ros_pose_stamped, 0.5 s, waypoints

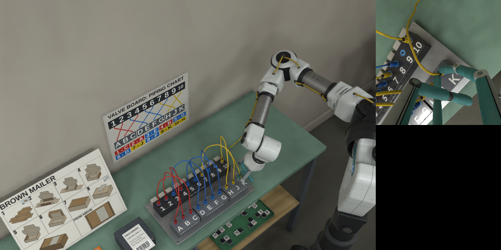R 432 -129 85, 35 -18 -92, -82 42 -39, 35, tips 0 53 154, 9 2 199, -9 3 199. Base. Camera 271 938 1565, 23 -63 -74, -95 -32 -2
pose: {position: {x: 0.4315, y: -0.1294, z: 0.0853}, orientation: {x: -0.511, y: 0.836, z: -0.171, w: 0.102}}
gripper: {position: 0.0349}
thumb: {thumb_x: 0.0000, thumb_y: 0.0532, thumb_z: 0.1540}
index: {index_x: 0.0088, index_y: 0.0025, index_z: 0.1988}
middle: {middle_x: -0.0089, middle_y: 0.0025, middle_z: 0.1989}
base: {forward: 0.0000, left: 0.0000, turn_left: 0.000}

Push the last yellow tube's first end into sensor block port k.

pose: {position: {x: 0.4312, y: -0.1289, z: 0.0761}, orientation: {x: -0.510, y: 0.837, z: -0.170, w: 0.102}}
gripper: {position: 0.0388}
thumb: {thumb_x: 0.0000, thumb_y: 0.0536, thumb_z: 0.1547}
index: {index_x: 0.0007, index_y: 0.0120, index_z: 0.1999}
middle: {middle_x: -0.0011, middle_y: 0.0130, middle_z: 0.1996}
base: {forward: 0.0000, left: -0.0003, turn_left: 0.000}
